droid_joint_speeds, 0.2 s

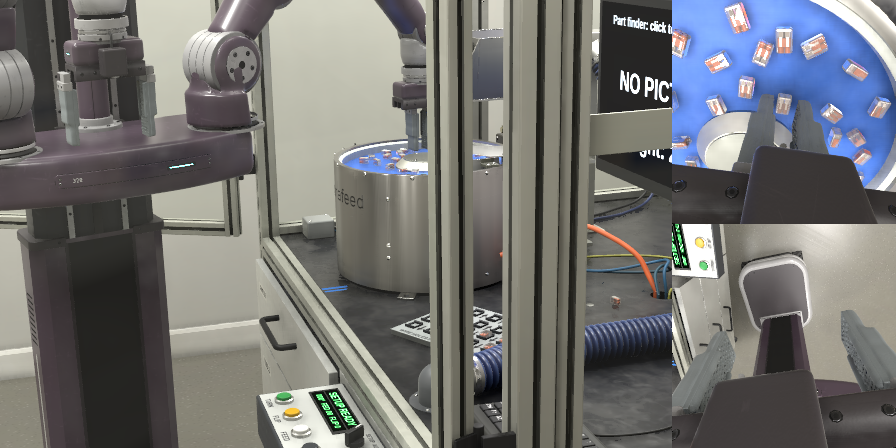R joints -19 2 2 122 0 54 19, 336 -93 402, 0 0 -100, 0 -100 0, 94. L joints 102 36 22 78 0 45 72, -38 640 232, 0 -1 -100, 10 100 0, 19. Torso joints 780. Base. Camera 1789 -535 673, -85 46 -27, 48 88 -4

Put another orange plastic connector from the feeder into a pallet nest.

[0.00, 0.00, 0.00, 0.00, 0.00, 0.00, 0.00, 0.00, -0.01, 0.04, 0.02, -0.01, 0.00, -0.05, 0.05, 0.80, 0.000, 0.000, 0.000, 0.00]
